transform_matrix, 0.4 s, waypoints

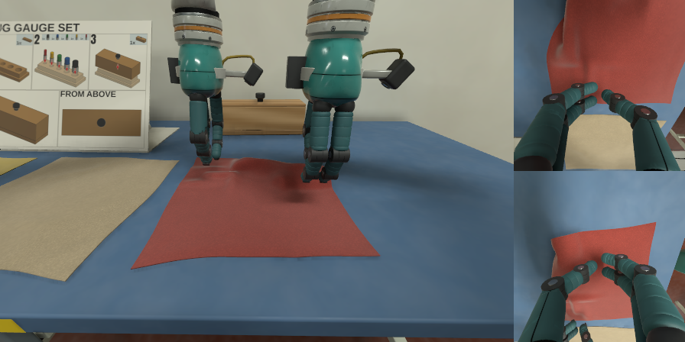R 441 -78 915, 0 0 -100, -100 1 0, 5, tips 0 -12 145, 12 11 147, -12 11 146. L 498 80 914, -5 4 -100, -100 -1 5, 5, tips 0 12 146, 12 -11 146, -12 -11 147. Base. Head 0 29. Camera 198 0 1043, 88 0 -48, 0 -100 0
right matrix: -0.006 -1.000 0.004 0.441 -1.000 0.006 0.005 -0.078 -0.005 -0.004 -1.000 0.915; gripper: 0.005; thumb: 0.000 -0.012 0.145; index: 0.012 0.011 0.147; middle: -0.012 0.011 0.146
left matrix: 0.009 -0.999 -0.049 0.498 -0.999 -0.011 0.037 0.080 -0.037 0.049 -0.998 0.914; gripper: 0.005; thumb: 0.000 0.012 0.146; index: 0.012 -0.011 0.146; middle: -0.012 -0.011 0.147
base: 0.000 0.000 0.000
head: 0.001 0.499

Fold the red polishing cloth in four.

right matrix: -0.007 -1.000 0.005 0.476 -1.000 0.007 0.004 -0.097 -0.004 -0.005 -1.000 0.915; thumb: 0.000 -0.011 0.146; index: 0.012 0.011 0.146; middle: -0.012 0.010 0.146
left matrix: 0.012 -1.000 0.015 0.467 -0.999 -0.012 0.037 0.085 -0.037 -0.016 -0.999 0.913; thumb: 0.000 0.012 0.145; index: 0.012 -0.011 0.147; middle: -0.012 -0.010 0.147
head: 0.002 0.498
